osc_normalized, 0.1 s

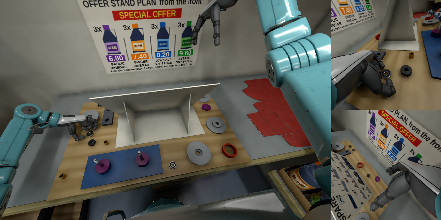R 579 -232 361, -33 15 -93, 90 34 -26, 96, tips 15 -12 123, 21 106 124, 4 106 125. L 475 294 16, -36 -31 -88, -65 76 0, 26, tips 16 -18 107, 16 -75 107, 6 -44 74. Base. Camera 130 -13 526, 65 -11 -75, -16 -99 0

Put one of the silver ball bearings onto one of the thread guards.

[0.000, 0.000, 0.000, 0.000, 0.000, 0.000, -1.00, 0.000, 0.000, 0.000, 0.000, 0.000, 0.000, 0.000, 0.000, 0.000, 0.000, -0.001, -0.012, 0.000, 0.000, 0.000, 0.44, 0.000, 0.000, 0.000, 0.000, 0.000, 0.000, 0.000, 0.000, 0.000, 0.000, 0.000, 0.000]
